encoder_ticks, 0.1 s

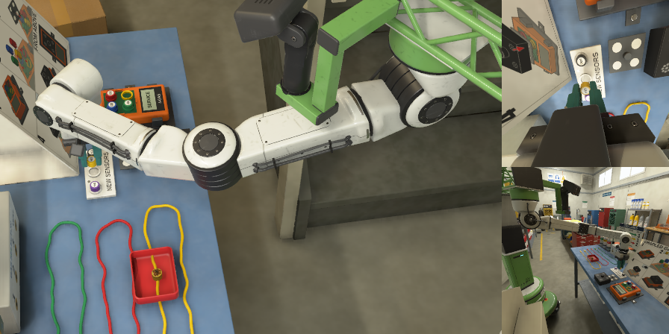R joints -69 77 86 54 -77 -86 48, 820 382 60, 0 0 -100, -54 -84 0, 18. Torso joints 450. Base. Camera -173 918 1417, 44 -45 -78, -68 -73 4
1267,2920,3021,2657,1177,1074,2591,18,450,0,0,2048

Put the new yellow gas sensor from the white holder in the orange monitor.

1269,2925,3027,2660,1169,1074,2586,0,450,0,0,2048
